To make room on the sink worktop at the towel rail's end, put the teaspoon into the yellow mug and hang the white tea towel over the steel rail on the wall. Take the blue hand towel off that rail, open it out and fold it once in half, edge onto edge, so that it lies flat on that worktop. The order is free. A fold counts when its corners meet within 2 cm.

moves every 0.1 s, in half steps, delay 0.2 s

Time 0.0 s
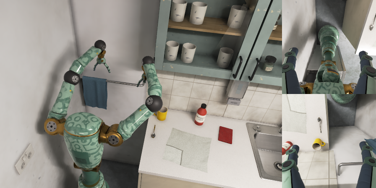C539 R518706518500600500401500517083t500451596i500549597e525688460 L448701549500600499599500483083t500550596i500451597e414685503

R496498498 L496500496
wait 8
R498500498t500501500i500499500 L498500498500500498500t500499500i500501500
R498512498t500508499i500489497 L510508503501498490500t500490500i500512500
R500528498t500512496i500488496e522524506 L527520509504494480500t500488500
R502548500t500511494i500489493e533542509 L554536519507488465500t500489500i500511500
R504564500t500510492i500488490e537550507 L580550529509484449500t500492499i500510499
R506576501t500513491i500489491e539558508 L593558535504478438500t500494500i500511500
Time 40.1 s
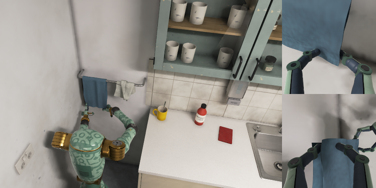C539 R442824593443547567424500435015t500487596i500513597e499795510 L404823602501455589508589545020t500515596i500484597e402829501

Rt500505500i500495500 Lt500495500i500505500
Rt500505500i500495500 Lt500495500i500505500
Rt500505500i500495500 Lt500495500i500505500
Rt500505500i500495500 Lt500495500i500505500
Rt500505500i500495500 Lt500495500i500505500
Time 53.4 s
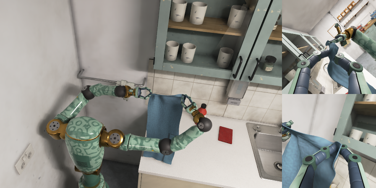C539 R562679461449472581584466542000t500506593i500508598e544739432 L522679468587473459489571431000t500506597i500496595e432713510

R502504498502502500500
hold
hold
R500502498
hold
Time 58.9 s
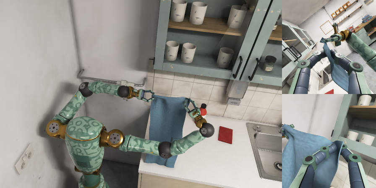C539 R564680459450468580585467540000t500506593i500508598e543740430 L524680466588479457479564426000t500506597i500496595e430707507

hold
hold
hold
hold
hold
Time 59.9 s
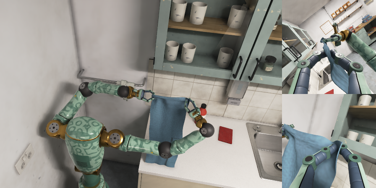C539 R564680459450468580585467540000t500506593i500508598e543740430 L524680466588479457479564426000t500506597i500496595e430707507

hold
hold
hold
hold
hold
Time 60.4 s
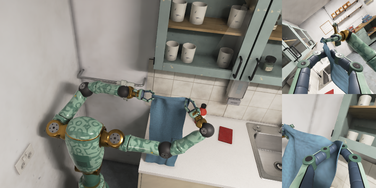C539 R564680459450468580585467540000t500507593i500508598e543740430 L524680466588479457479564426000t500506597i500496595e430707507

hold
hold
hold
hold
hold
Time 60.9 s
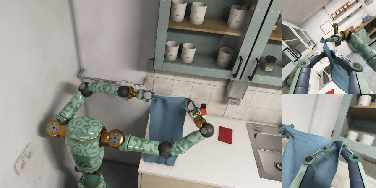C539 R564680459450468580585467540000t500506593i500508598e543740430 L524680466588479457479564426000t500506597i500496595e430707507

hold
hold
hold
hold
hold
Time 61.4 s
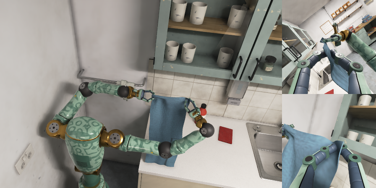C539 R564680459450468580585467540000t500506593i500508598e543740430 L524680466588479457479564426000t500506597i500496595e430707507

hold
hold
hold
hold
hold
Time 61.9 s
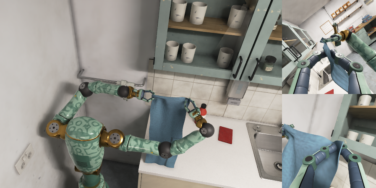C539 R564680459450468580585467540000t500506593i500508598e543740430 L524680466588479457479564426000t500506597i500496595e430707507

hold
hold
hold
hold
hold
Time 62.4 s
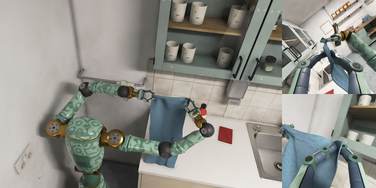C539 R564680459450468580585467540000t500506593i500508598e543740430 L524680466588479457479564426000t500506597i500496595e430707507

R500502502500500500500 L494500503
R502504504 L493500505
R501508508500500502500 L493498509
R503510512 L495500514500502498500
R502516518496500498500 L496508518
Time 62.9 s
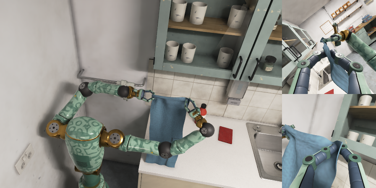C539 R564680460449467580585467541000t500506593i500508598e543741429 L525680467588479457479564426000t500506597i500496595e429706507

R502524522492502495500 L496518524
R503536528489502493500 L497532532500500500500
R505544535489502493500 L499542536
R508546541491504493500 L498544542498498502500
R508544547491504491500 L500540548496496500500
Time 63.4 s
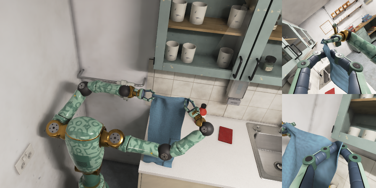C539 R565688467448474581584467543000t500507593i500508598e543743427 L526687474588479456479565427000t500506597i500496595e428708509

R509538555489504491500 L501534556494494499500
R510532561489504491500 L502530562494492499500
R510532561489504487500 L502532562492492501500
R509536559490506483500 L503536560490492503500
R509540551490508479500 L501538554488492505500
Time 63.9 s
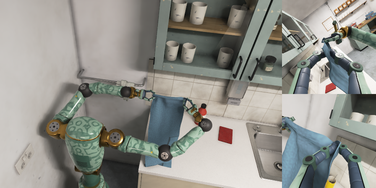C539 R568697481448483584582465545000t500506593i500508598e543743429 L528696488590479462482562423000t500506597i500496595e427715514

R508546547490506479500 L500542546486492505500
R508554547486506475500 L500554548485490507500
R509564551483508470500 L499564554485488511500
R509566555483508470500 L499566556483486510500
R507566555483508468500t500525470 L501566554483486510500
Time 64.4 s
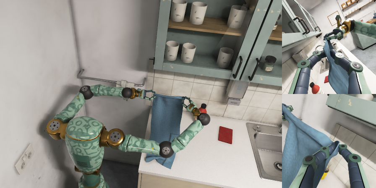C539 R570709495450502587576454545000t500506593i500508598e544741433 L531708502594481472486551415000t500506597i500496595e427724518

R509568553483506466500 L501568554483486510500
R509568551485506465500 L501568554483484510500
R509568553485506463500 L501568554485484511500
R509568553485504463500 L501568554485484511500
R509568553487504465500 L501568554485482513500
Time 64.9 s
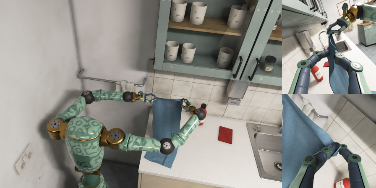C539 R573727511459528587563440549000t500506593i500508598e545741437 L533727517599488488493536407000t500506597i500496596e428737521

R509568551487504465500 L501568554487480513500
R507568551487502463500 L501568552489478511500
R507568551489502463500 L499566552491480511500
R508562545495502465500 L498560548493484509500
R507552537501500468500 L498550540497486508500
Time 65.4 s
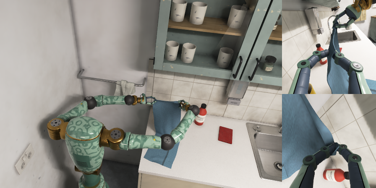C539 R575747528475549583541427555000t500506593i500508598e546741445 L536747534600501508508524403000t500506597i500496596e431747519

R506538523501498470500 L497536528499488506500
R503524512500498474500 L495522516502488504500
R502512504502500482500 L489512505
L490506501
hold
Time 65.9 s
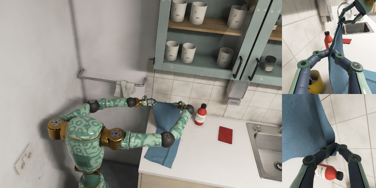C539 R577755535485552584524420554000t500506593i500508598e546741447 L538755541598506518516524404000t500506597i500496596e434752516

hold
hold
R501502494
R501502494498500498500
hold
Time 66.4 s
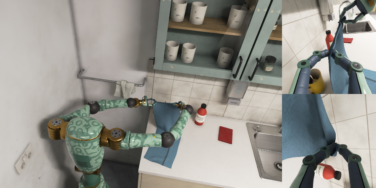C539 R577755535486552584523419554000t500506593i500508598e546741447 L538755541598506518516525404000t500506597i500496596e434751516

hold
hold
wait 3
L490504497500500502500
R501506490500500496500 L490508499504500504500
R497510488503498494500 L490516501510498505500
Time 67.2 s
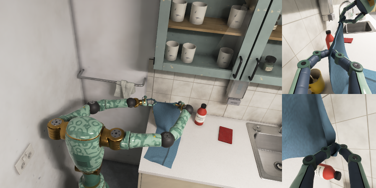C539 R577755535485552584523419554000t500506593i500508598e546741447 L538755541598506518516525404000t500506597i500496596e434751516

R493516483503496492500 L490532499511498507500
R492522477503496492500 L490548499511500507500
R491528469503496492500 L490560497511500507500
R494536459503498492500 L493566487511500507500
R499546440499500494500 L497564464513506507500
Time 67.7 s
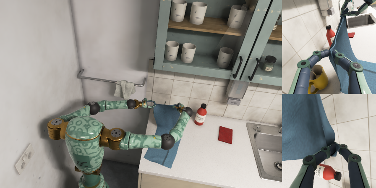C539 R575759531485550585518416552000t500506593i500508598e545742441 L538765542598511519514536408000t500506597i500496596e435754515

R505556422495502493500 L499560440515514507500
R508558414495504491500 L501558428518516506500
R510558413495504491500 L501556426518516506500
R509554421497504490500 L500550432518514504500
R508546430501504488500 L499544444520510504500
